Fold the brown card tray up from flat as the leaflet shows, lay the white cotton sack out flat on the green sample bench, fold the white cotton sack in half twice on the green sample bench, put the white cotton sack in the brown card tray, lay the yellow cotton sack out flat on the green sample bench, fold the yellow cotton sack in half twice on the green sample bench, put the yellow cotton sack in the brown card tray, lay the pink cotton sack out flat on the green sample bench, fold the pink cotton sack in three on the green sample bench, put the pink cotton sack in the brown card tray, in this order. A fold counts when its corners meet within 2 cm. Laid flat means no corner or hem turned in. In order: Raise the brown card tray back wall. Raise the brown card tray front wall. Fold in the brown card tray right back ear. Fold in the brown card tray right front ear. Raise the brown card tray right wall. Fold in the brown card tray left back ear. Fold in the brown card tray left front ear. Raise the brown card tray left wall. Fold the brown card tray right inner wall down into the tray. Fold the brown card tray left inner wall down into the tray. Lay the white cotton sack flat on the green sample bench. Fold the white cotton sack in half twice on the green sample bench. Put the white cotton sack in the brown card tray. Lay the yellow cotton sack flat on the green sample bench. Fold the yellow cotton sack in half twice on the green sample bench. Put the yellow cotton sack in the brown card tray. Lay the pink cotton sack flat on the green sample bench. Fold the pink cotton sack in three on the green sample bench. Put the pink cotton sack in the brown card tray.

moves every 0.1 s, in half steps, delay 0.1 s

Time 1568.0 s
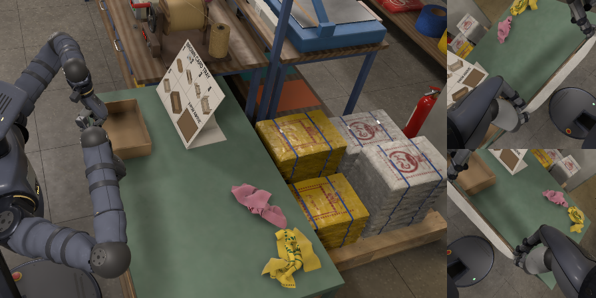C545 R435770475462591485572540557000t515538625i524550625m507551625r490543556l478542551e458742394 L415770527462591486408460493000t515470623i519454624m505457623r490457556l478459551e379741603

hold
hold
hold
hold
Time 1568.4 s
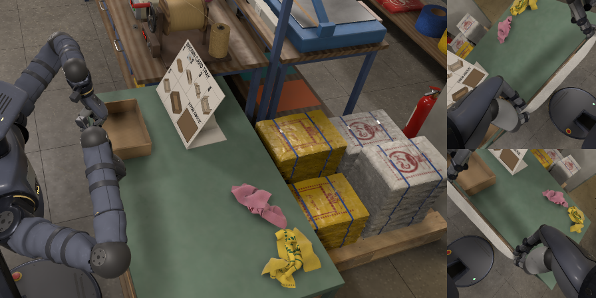C545 R435770475462591485572540557000t515538625i524550625m507551625r490543556l478542551e458742394 L415770527462591486408460493000t515470623i519454624m505457623r490457556l478459551e379741603

hold
hold
hold
hold
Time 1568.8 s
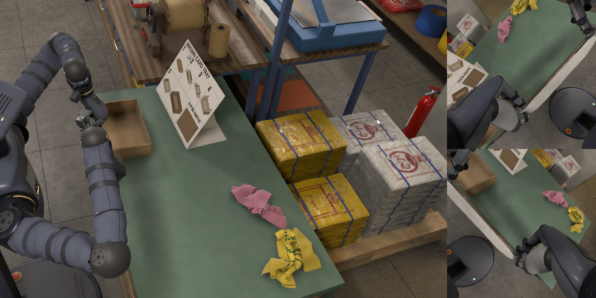C545 R435770475462591485572540557000t515538625i524550625m507551625r490543556l478542551e458742394 L415770527462591486408460493000t515470623i519454624m505457623r490457556l478459551e379741603

hold
hold
hold
hold
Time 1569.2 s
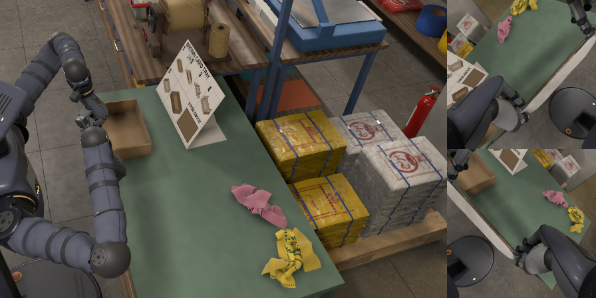C545 R435770475462591485572540557000t515538625i524550625m507551625r490543556l478542551e458742394 L415770527462591486408460493000t515470623i519454624m505457623r490457556l478459551e379741603

R504520495501500497500 L503520496501500497500
R509546491502500495500 L507546492502500495500
R515574486504502491500 L513572486505498493500
R520592483504504487500e493542461 L520590486506496490500e520522499
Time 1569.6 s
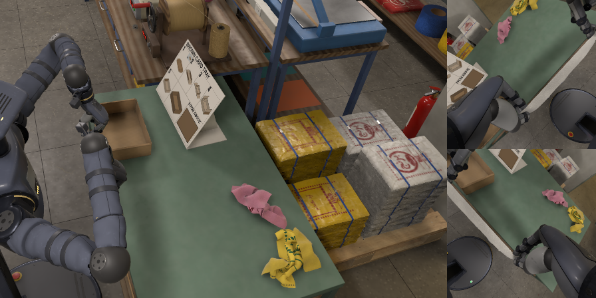C545 R436777474464592486573537557000t515538625i524550625m507551625r490543556l478542551e458745393 L416777526464592487407463493000t515470623i519454624m505457623r490457556l478459551e380743604

R526596485504504487500e493542463 L527598486507496487500e522526500
R532592493504504487500 L532594493506496486500
R548582507503506485500 L547582508506494486500
R566570520504508482500 L565570523507492483500
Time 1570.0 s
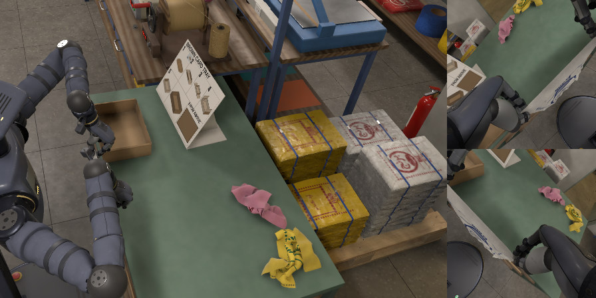C545 R442795472472595489578529556000t515538625i524550625m507551625r490543556l478542551e457754385 L421795524472595490405471489000t515470623i519454624m505457623r490457556l478459551e385749603

R577564528504508482500 L576564531507492483500
R579562532505508484500 L577562532508492485500
R581558531505508484500 L580558533508494485500
R583554532504506487500e512524519 L583554534506494486500e513528495
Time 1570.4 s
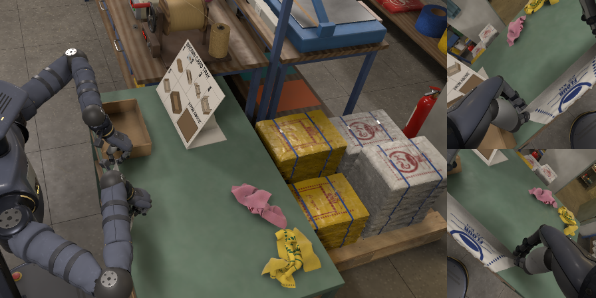C545 R460811478484598494584517552000t515538625i524550625m507551625r490543556l478542551e459763387 L439811531484598494403483482000t515470623i519454624m505457623r490457556l478459551e389757603

R586552532503504489500 L585552535503494489500
R589550533503504489500 L588550536504496491500
R588550536503506489500 L589550538504496491500
R587550534503506489500 L587550539504496491500
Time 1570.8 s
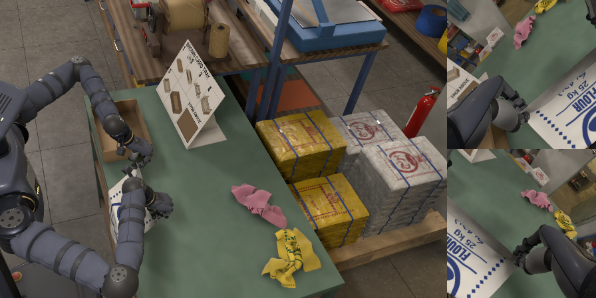C545 R479823485491600496587510549000t515538625i524550625m507551625r490543556l478542551e462769392 L458822538491600497403490478000t515470623i519454624m505457623r490457556l478459551e392764601

R589550533504504491500e514522536 L586550537503494489500e525526483
R589548533504504491500e513520538 L586550537503494489500e525522478
R589548533504504491500e514524545 L588548536503496492500
R590546535503504492500e513526547 L589546538504498494500
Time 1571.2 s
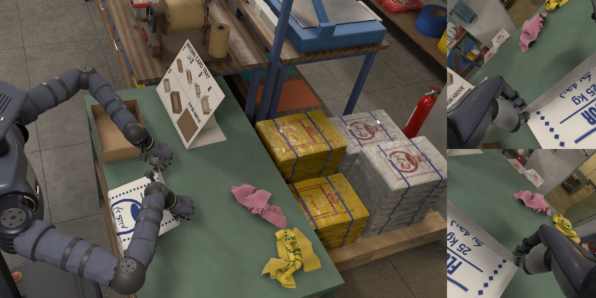C545 R497834492497600498588504547000t515538625i524550625m507551625r490543556l478542551e465774400 L477833545496600499403496475000t515470623i519454624m505457623r490457556l478459551e398770598

R592544536e513524556 L592542539502498495500
R595540537e511522562 L594540540
R594538535e509522567 L592538540
R592536534e507520571 L590538540
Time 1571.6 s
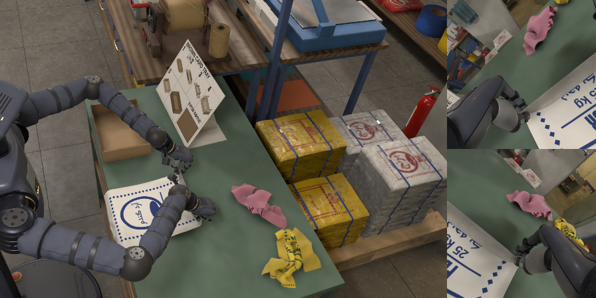C545 R517843500498600499589502546000t515538625i524550625m507551625r490543556l478542551e468779412 L497843553498600500403498474000t515470623i519454624m505457623r490457556l478459551e406776591

R578534530 L578532534
R561528523 L560528525
R539518514 L536518518
R522510507 L519512511
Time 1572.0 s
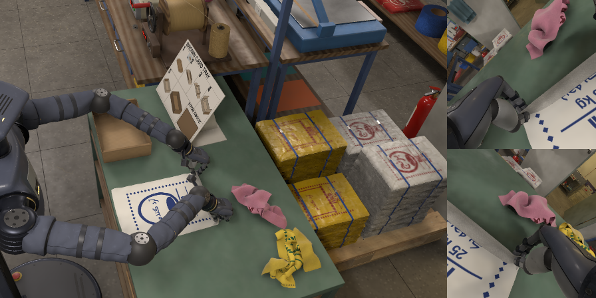C545 R532850506498600499589502546000t515538625i524550625m507551625r490543556l478542551e469784427 L512850559498600500403498474000t515470623i519454624m505457623r490457556l478459551e414782580

R510508502
L505504504
hold
hold
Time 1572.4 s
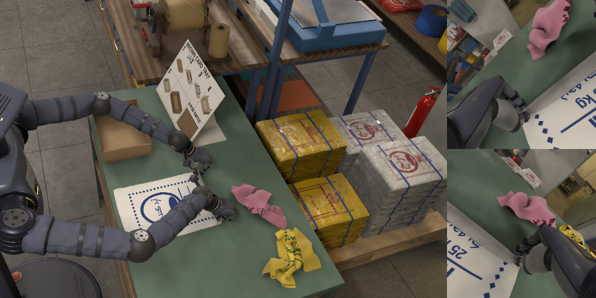C545 R534850506499600499589501546000t515538625i524550625m507551626r490543556l478542551e469785430 L513851560499600500404499474000t515470623i519454624m505457623r490457556l478459551e415784577

R504506500501500497500 L504502503
R506504499t502516494i498496498m499496497r500499502l500499501 L505500502501500497500t502486496i503504498m501499499r500501502l500500501
R509504500503502496500t501498498i500510500m499510499r500498506l501499503 L508498503502500495500t501498499i504491501m501484501r500501503l501502503
R512502501502502495500t500485499i501519500m499518499l501497506 L509496504502500495500t500507501i504479501m501479501r500502508l501502507
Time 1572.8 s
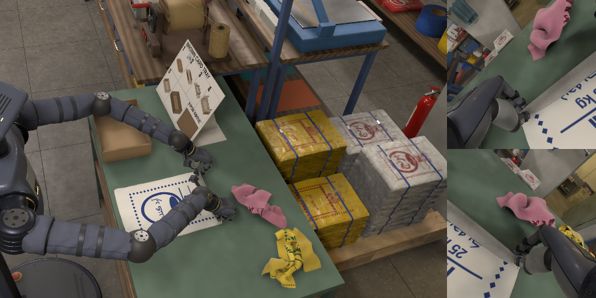C545 R535850507501600500589500546000t515539624i524551626m507553626r490542557l478541551e469785430 L514850560500600501404501474000t515469623i521453625m506454624r490458557l478459552e415784577

R510498502502500495500t500481500i499519500m500518499l501498507 L509496504502500495500t499511501i502476500m500475501r500501505
R509496504504500494500t500481501i499514500m500512501r500500502 L511494503502500495500i501482500m500485501
R509494504504500494500t500487501i499505500m500504501r500500502 L510494502502502495500t500504501i500493500r500500502l500500502
R511494503504500494500t500492500r500500502 L511496503502502495500
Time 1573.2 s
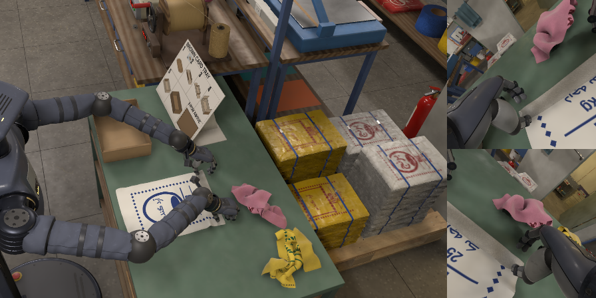C545 R537850507505600502589495545036t515521624i524571626m506572625r490541562l479539559e469785430 L516850561504600502404505474034t515478624i524428625m506429625r490459563l479461558e415784577

R518496504503500492500t500498500r500500502l500500501 L515498508503500492500r500500502
R524498508504500491500t500504500r500500502 L522498509503500489500r500500502
R528498511505500488500t500506501 L528498511505500488500
R530498510505500488500t500505500 L530498514505500488500
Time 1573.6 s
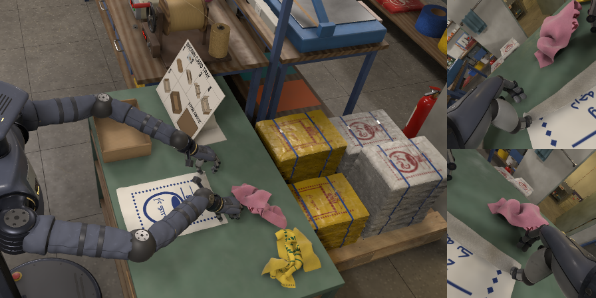C545 R542849509511599504588488545038t515518624i524571626m506572626r490541565l479539560e469786431 L521849563511599504404511474035t515478625i524428625m506429625r490459566l479461559e416784576

R530494510503500489500 L528494515505500488500e511498483
R527486509503500489500t500502500 L524486512503500489500
R516464501 L512462510
R498442492 L496442505
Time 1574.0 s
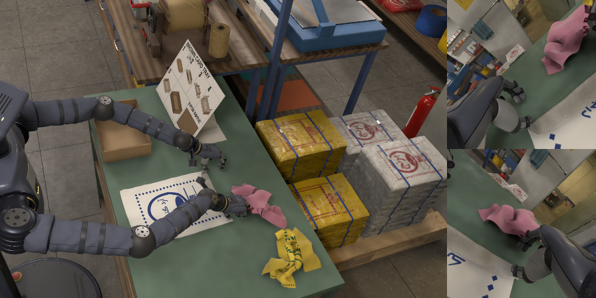C545 R548847510518598507587481545034t515522624i524571626m506572626r490541565l479539560e468787435 L526847566518598507405519475035t515478625i524428625m506429625r490459566l479461559e418785572

R468438476498496505500e508460444 L461438495498504505500
R440448461497494511500t500499500e507456425 L428448487497506511500
R424454453494492514500 L410454483496508513500
R416458451492492515500 L404458479495508516500
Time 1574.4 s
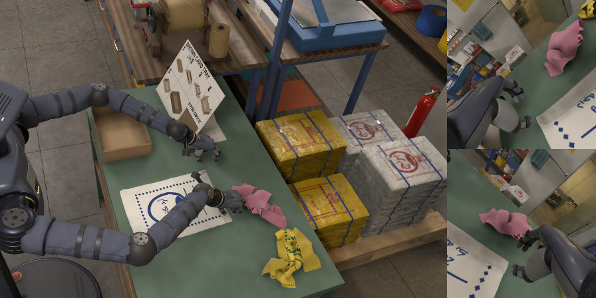C545 R542836506515599506587484547034t515523625i524571626m506572626r490541565l479539560e470779424 L519836565515599506404516477035t515478625i524428625m506428625r490459566l479461559e413777582

R414460450493492517500 L404460479493508517500e449462555
R414460450493492517500 L403460478493508517500
R414460450493490517500 L403460478494508519500
R416462453493490517500 L406462478494508519500e455468534
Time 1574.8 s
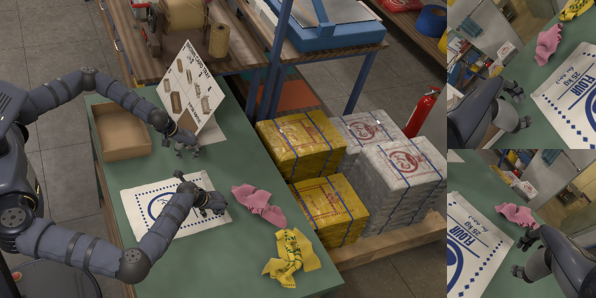C545 R521826494503600502585497553035t515522625i524571626m506572626r490541565l479539560e467773407 L495826560503600501402503483035t515478625i524428625m506428625r490459566l479461559e401769595

R431468461494494514500 L424468483494508514500
R451476471495496512500e489480470 L444478488497506511500e483490511
R475490486e494484488 L470490493e485494510
L490498498497502504500e495492503
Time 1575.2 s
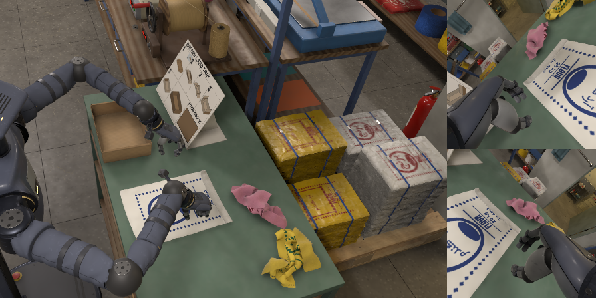C545 R508820486495600498582505556035t515522625i524571626m506572626r490541565l479539560e464768397 L481820556495600498401495487035t515478625i524428625m506428625r490459566l479461559e393765601

Le500496500
R502500499
R499500498
hold
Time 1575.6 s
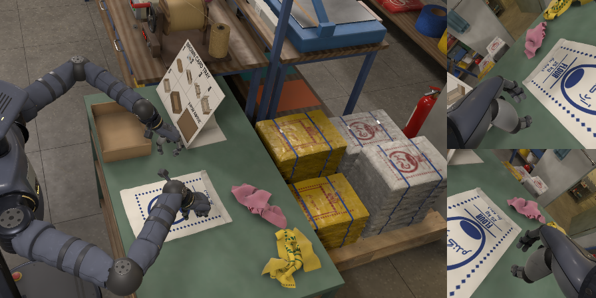C545 R507820486494600498582506557035t515522625i524571626m506572626r490541565l479539560e464767396 L480819556494600497401493488035t515478625i524428625m506428625r490459566l479461559e392764602

hold
R514510511501498497500t500506500i500494500m500495500 L517512498501500497500t500494499i500504500m500505500
R531524525503498496500 L537526497
R545540540504500494500t500503500i500498500m500497500 L561542496502500495500t500495500i500504500m500505500
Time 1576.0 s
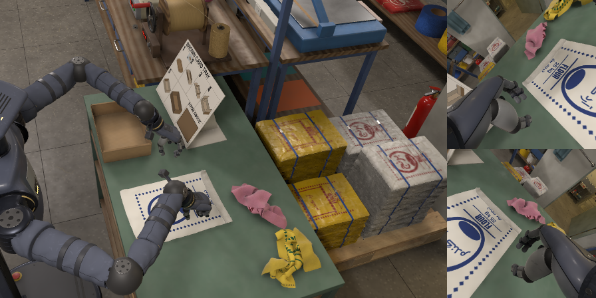C545 R509821487495600498582505558029t515525625i524568626m506569626r490541565l479539560e464768397 L482821556495600498401494488030t515475624i524430625m506431625r490459566l479461559e393764601

R559552549504500491500t501511497i499495498m500495498l500500499 L576552495502500490500t500497500i500501500m500501500
R565556552504498491500t500501500i500499500m500499500l501500500 L581556492503502489500t501484495i499508498m500507497r500500498l500500498
R563554553504498491500t500509498i500494499m500495499r500500499l500500499 L582556494503502489500t500495499i500502500m500503500r500501500l501500500e551532451
R560552552506500490500t501514495i499492498m500493497r500500497l501500497 L580554493503500489500t501486496i499507499m500507498r500500498l500500498
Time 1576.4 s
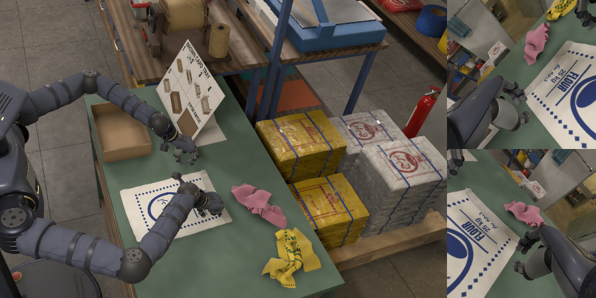C545 R522832498500600501581500558019t516531624i523564625m506565625r490541565l479539559e468774408 L499832555500600499401500489013t515464622i523436624m506437624r490459565l478461559e403771594

R556552548506500490500t499497500i500502500m500501500r500500501l500500501 L573552494503500489500t499509503i501498501m500497502r500500501l500500501
R540548534t499491502l500500501 L552548496502500490500l500500501
R523540519502500495500r500500502 L529540499i501496501
R509534509 L511534499
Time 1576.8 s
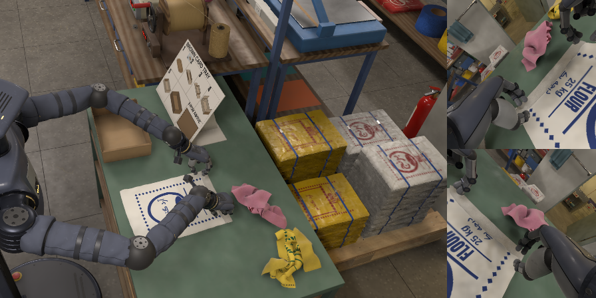C545 R532843507504600504581494558019t515531623i523565625m506565625r490541566l479539559e469781422 L512843554506600501401506489019t515469624i524436625m506436625r490460566l479461559e412779583

R501530502 L502530499
R500524500 L499526498
R500518500 L500520500
R500508500
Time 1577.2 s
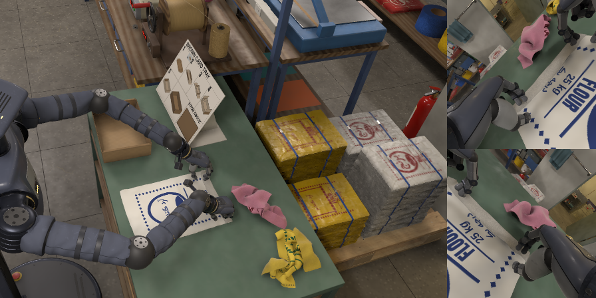C545 R533849507506600504581493558022t515528624i523566625m506566625r490541566l479539559e469785424 L513850553507600501401507489022t515472625i524435625m506435626r490460566l479461559e413783580

R500502500
hold
L500500500
hold
hold
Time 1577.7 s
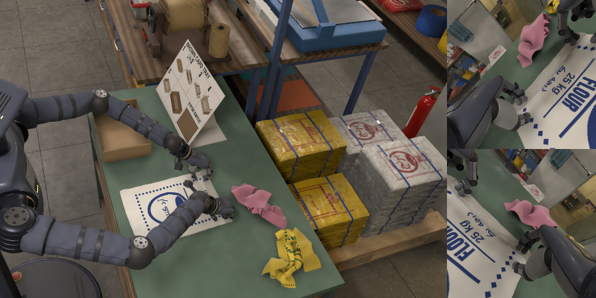C545 R533850507506600504581493558022t515528624i523566625m506566625r490541566l479539559e469785425 L513850554507600501401507489022t515472625i524435625m506435626r490460566l479461559e413784580

R500502500
L497502499501502497500
R500504500 L497502499500502496500
L498502501500500496500
R498502501499500503500 L500504500
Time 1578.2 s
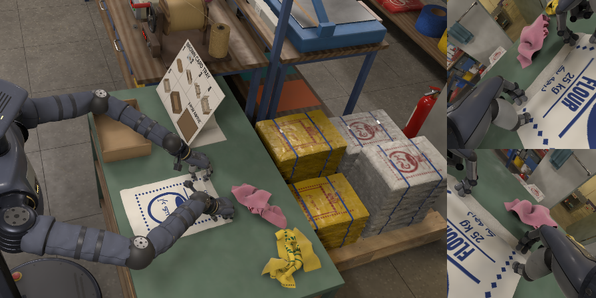C545 R533850507506600504581493558022t515528624i523566625m506566625r490541566l479539559e468786425 L513850553509600501401509490022t515471625i524435625m506435626r490460566l479461559e412784581

hold
R500502500500500500500 Lt501501500
R502502499
hold
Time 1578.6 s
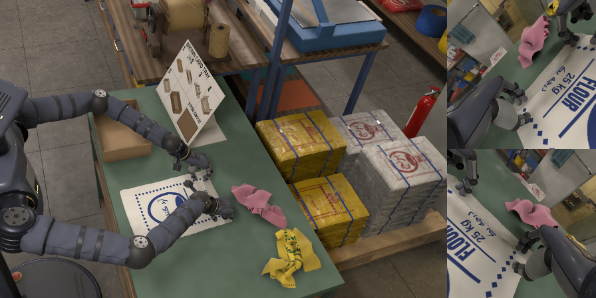C545 R533850507505600504581494558022t515528624i523566625m506566625r490541566l479539559e468786425 L513850553510600501401510489022t515471625i524435625m506435626r490460566l479461559e412784581

Rt501495500i500505500m500505500 Lt501505500i500496500m500496500
Rt501484500i500513500m500513500 L502504499t501515500i500488500m500488500
R503502501t501473499i500520500m500520500 L503504501501500502500t501526499i500481500m500480500
R503502501498500501500t501463498i500524500m500525500 L503504501499500503500t500536498i500476500m500476500
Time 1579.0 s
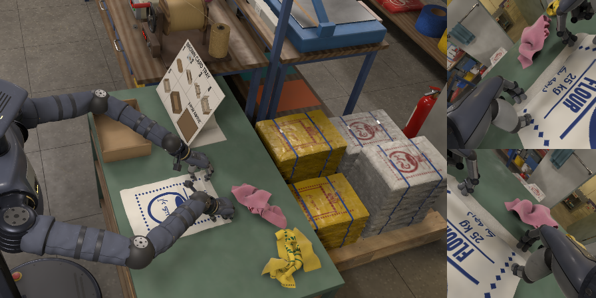C545 R533850507505600504581494558039t516520624i523574625m506574625r490541566l479539559e468786425 L513850554510600501401510490036t516478624i524427626m506427626r490460566l479461559e412784581

R503502501t500466496i500519500m500519500 L503504501499500503500t500536496i500480500m500480500
R505502502499500503500t499476495 L504506503t500527495
R505502502 L504504503501500502500t499515496
R504500503t499506502 L504500503499500503500t499505498
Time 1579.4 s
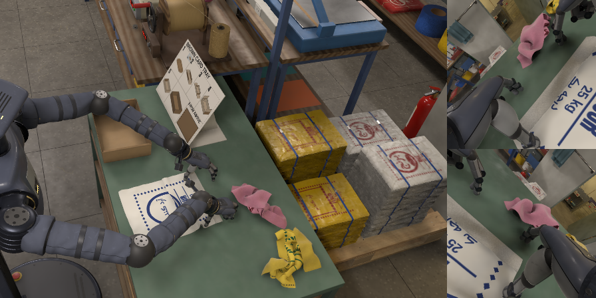C545 R534851507504600503581496558096t516482620i523597625m506597625r490541566l479539559e469786426 L514851554508600501401508489096t516518620i524404626m506404626r490460566l479461559e413784580

R504498503498500501500t499514504 L505498502499500503500t499498501
Rt500514504 L504498500499500503500t499488504
R504498503 L503498501t500485505
Rt500504501 L503498501501500502500t500487503
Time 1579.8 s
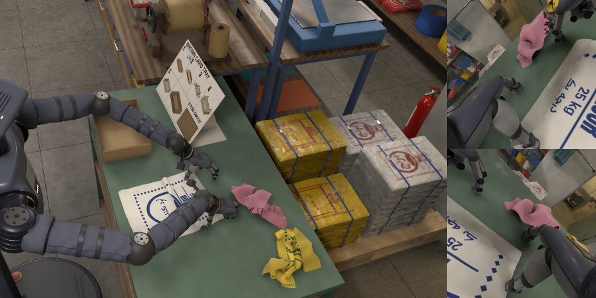C545 R534851508503600502581496558088t515494624i523597625m506597625r490541566l479539559e469786428 L515851554505600500401505489095t515513622i524403626m506403626r490460566l479461559e414784578

Lt500492502
Lt500495501
Rt500502500 Lt500497501
Lt500497500
hold
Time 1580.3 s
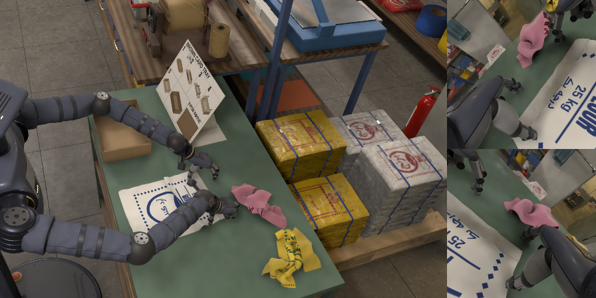C545 R535851508503600502581496558085t515497624i523597625m506597625r490541566l479539559e469786428 L515850554505600501401505490085t515503625i524403626m506403626r490460566l479461559e414784578

hold
R500480500499500503500 L501480502
R497456499 L496458502
R482440487t500499500 L478440500499500503500t500502500
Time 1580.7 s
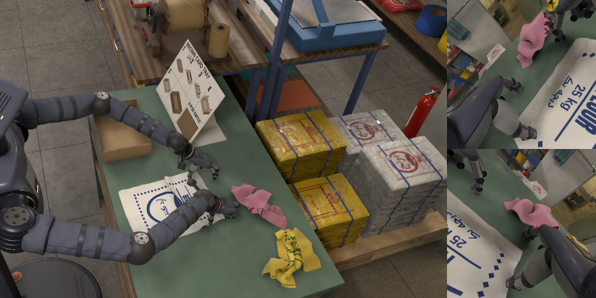C545 R535849508502600502581497558084t515498624i523597625m506597625r490541566l479539559e469785428 L515849554504600501401504489083t515501625i524403626m506403626r490460566l479461559e414783578

R463438472498500501500 L454436499
R445444458497500504500e499460431 L434442498498498505500e461458556
R433452451498500505500 L419452499497498508500e452462556
R428458447497502508500e488474423 L411458501497500508500e448466556
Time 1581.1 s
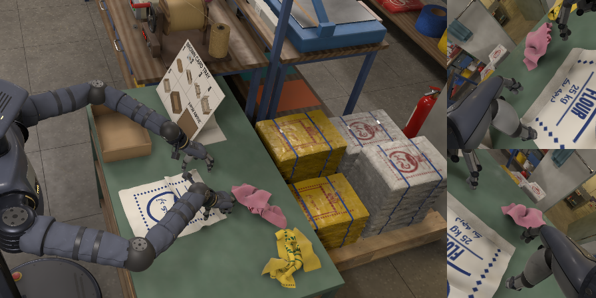C545 R528837503501600501581499558085t515497624i523597625m506597625r490541566l479539559e469778418 L506836554503600500401503489085t515503625i524403626m506403626r490460566l479461559e409776587

R427460445497502508500e484480425 L411458501497500508500
R425462446497500508500 L410460499498498510500
R429458449496500506500 L414458499497498508500
R442468458496500506500 L430466500496500506500
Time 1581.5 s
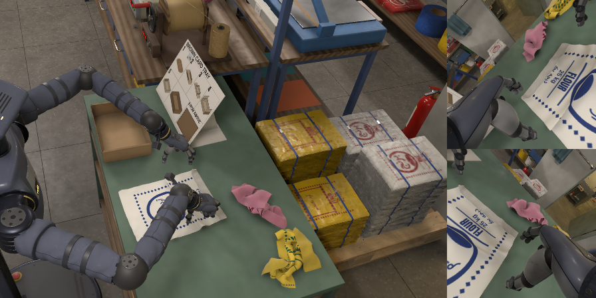C545 R514829492498600500582502557085t515497624i523597625m506597625r490541566l479539559e466772401 L489829554498600499401498488085t515503625i524403626m506403626r490460566l479461559e397770598

R458478470 L448476500498500505500e468482521
R478488484497500504500 L473488500e488484506
hold
R500502500
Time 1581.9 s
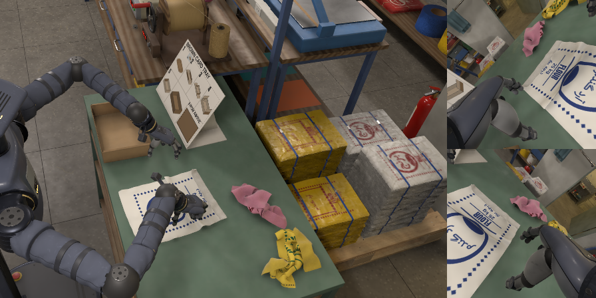C545 R502822484495600498582506557085t515497624i523597625m506597625r490541566l479539559e462770393 L475822554495600498401495487085t515503625i524403626m506403626r490460566l479461559e390766603

hold
hold
hold
hold
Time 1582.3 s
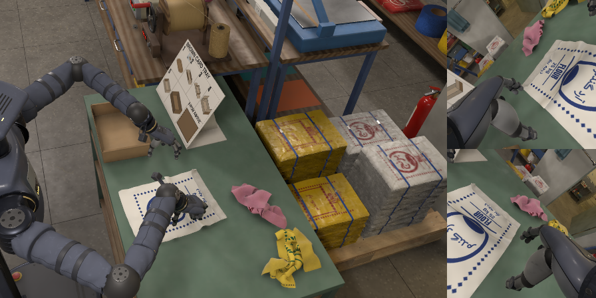C545 R502822484494600497582506557085t515497624i523597625m506597625r490541566l479539559e463770393 L475822554494600498401494487085t515503625i524403626m506403626r490460566l479461559e390766603

R498502501 L497500499
L497500499
hold
R499498498
